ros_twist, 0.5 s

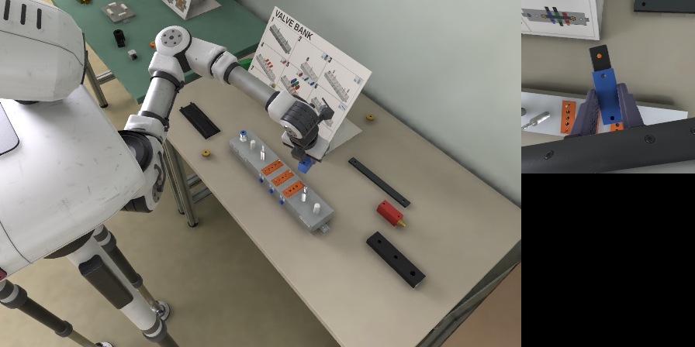R 684 -86 119, 34 11 -94, 32 -95 0, 25. Base. Camera 180 -537 937, 36 48 -80, 80 -60 0

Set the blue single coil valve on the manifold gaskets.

twist: {linear: {x: -0.111, y: 0.130, z: -0.038}, angular: {x: 0.01, y: -0.01, z: -0.53}}
gripper: {position: 0.000}
cmd_vel: {linear: {x: 0.000, y: 0.000}, angular: {z: 0.000}}
